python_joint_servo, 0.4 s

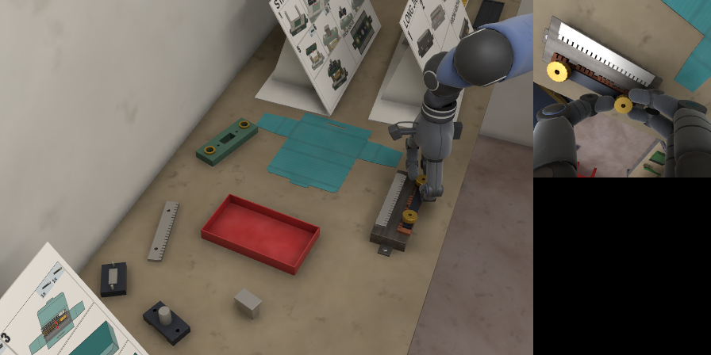R joints 149 45 -114 128 -82 44 -148, 526 -229 46, 0 1 -100, 71 -71 -1, 19, tips 0 -22 159, 15 19 160, -15 19 160. Torso joints 236. Base. Camera 86 670 987, 50 -52 -69, -73 -69 -1
arm.servo_j([2.603, 0.790, -1.988, 2.230, -1.430, 0.764, -2.580])
arm.gripper.move(0.019)
arm.move_thumb(0.000, -0.022, 0.159)
arm.move_index(0.015, 0.019, 0.160)
arm.move_middle(-0.015, 0.019, 0.160)
torso.move(0.236)
base.move(0.000, 0.000, 0.000)

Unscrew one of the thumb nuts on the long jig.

arm.servo_j([2.603, 0.790, -1.988, 2.229, -1.430, 0.764, -2.581])
arm.gripper.move(0.008)
arm.move_thumb(0.000, -0.017, 0.156)
arm.move_index(0.015, 0.014, 0.158)
arm.move_middle(-0.015, 0.014, 0.159)
